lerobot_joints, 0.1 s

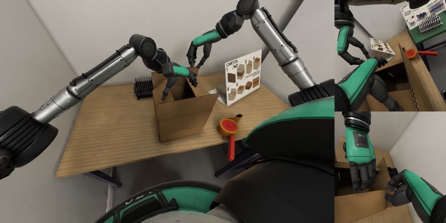R joints 42 66 -15 100 92 -84 -21, 475 -333 1164, 0 6 -100, 73 68 4, 12, tips 15 33 124, 21 60 125, 4 61 125, -13 61 121, -28 63 109. L joints 74 2 -69 85 77 -66 -8, 394 -220 1108, -3 -10 -99, -10 99 -9, 96, tips 15 26 116, 21 -119 116, 4 -120 117, -12 -120 113, -29 -117 92. Torso joints 356. Base. Camera 86 -31 1409, 59 -26 -76, -39 -92 1
{"right_j1.pos": 41.8, "right_j2.pos": 65.8, "right_j3.pos": -15.0, "right_j4.pos": 99.7, "right_j5.pos": 92.2, "right_j6.pos": -83.6, "right_j7.pos": -21.3, "right_grip.pos": 12, "right_thumb_x.pos": 15.1, "right_thumb_y.pos": 33.4, "right_thumb_z.pos": 124.4, "right_index_x.pos": 21.3, "right_index_y.pos": 59.9, "right_index_z.pos": 125.4, "right_middle_x.pos": 4.0, "right_middle_y.pos": 60.6, "right_middle_z.pos": 125.4, "right_ring_x.pos": -12.7, "right_ring_y.pos": 60.6, "right_ring_z.pos": 121.5, "right_little_x.pos": -27.7, "right_little_y.pos": 62.6, "right_little_z.pos": 109.3, "left_j1.pos": 74.2, "left_j2.pos": 1.9, "left_j3.pos": -68.6, "left_j4.pos": 84.7, "left_j5.pos": 77.5, "left_j6.pos": -66.2, "left_j7.pos": -8.0, "left_grip.pos": 100, "left_thumb_x.pos": 14.7, "left_thumb_y.pos": 26.3, "left_thumb_z.pos": 115.5, "left_index_x.pos": 20.8, "left_index_y.pos": -119.4, "left_index_z.pos": 115.8, "left_middle_x.pos": 3.8, "left_middle_y.pos": -119.8, "left_middle_z.pos": 116.7, "left_ring_x.pos": -12.4, "left_ring_y.pos": -119.9, "left_ring_z.pos": 112.9, "left_little_x.pos": -28.7, "left_little_y.pos": -117.5, "left_little_z.pos": 92.0, "t1.pos": 355.5, "forward.pos": 0.0, "left.pos": 0.0, "turn_left.pos": 0.0}

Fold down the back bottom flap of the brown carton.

{"right_j1.pos": 53.0, "right_j2.pos": 59.2, "right_j3.pos": -21.7, "right_j4.pos": 91.4, "right_j5.pos": 85.5, "right_j6.pos": -88.4, "right_j7.pos": -23.0, "right_grip.pos": 12, "right_thumb_x.pos": 14.8, "right_thumb_y.pos": 32.7, "right_thumb_z.pos": 124.4, "right_index_x.pos": 20.7, "right_index_y.pos": 60.8, "right_index_z.pos": 126.0, "right_middle_x.pos": 4.0, "right_middle_y.pos": 60.3, "right_middle_z.pos": 125.6, "right_ring_x.pos": -12.7, "right_ring_y.pos": 60.5, "right_ring_z.pos": 121.5, "right_little_x.pos": -27.7, "right_little_y.pos": 62.6, "right_little_z.pos": 109.4, "left_j1.pos": 76.5, "left_j2.pos": -2.3, "left_j3.pos": -69.5, "left_j4.pos": 79.9, "left_j5.pos": 81.1, "left_j6.pos": -69.0, "left_j7.pos": -14.6, "left_grip.pos": 100, "left_thumb_x.pos": 13.8, "left_thumb_y.pos": 30.3, "left_thumb_z.pos": 112.4, "left_index_x.pos": 20.8, "left_index_y.pos": -123.4, "left_index_z.pos": 112.7, "left_middle_x.pos": 3.8, "left_middle_y.pos": -124.3, "left_middle_z.pos": 113.2, "left_ring_x.pos": -12.4, "left_ring_y.pos": -124.5, "left_ring_z.pos": 109.3, "left_little_x.pos": -28.9, "left_little_y.pos": -120.2, "left_little_z.pos": 89.2, "t1.pos": 355.3, "forward.pos": -0.1, "left.pos": -0.1, "turn_left.pos": 0.0}
